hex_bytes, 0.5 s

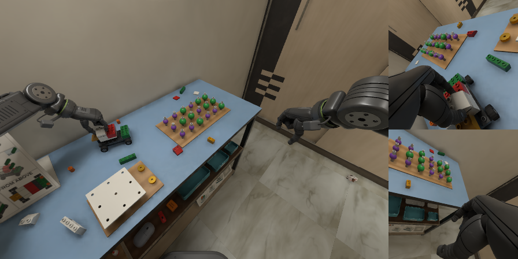R 270 327 300, 1 100 0, -17 0 98, 30, tips 13 10 105, 12 69 105, 5 36 63, -8 34 55, -18 33 50. L -376 428 409, -1 100 1, -91 -1 -41, 15, tips 13 -20 104, 12 -58 105, 5 -37 52, -9 -35 47, -18 -35 43. Base. Head 0 46. Camera 525, 0 72 70, 100 0 0

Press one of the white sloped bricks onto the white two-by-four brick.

7FC800801800800800A00800800800800800800800800800800800800800800800802803854800800800FF68067DF7EC80B8217EC800800800800800800800800800800800800800800
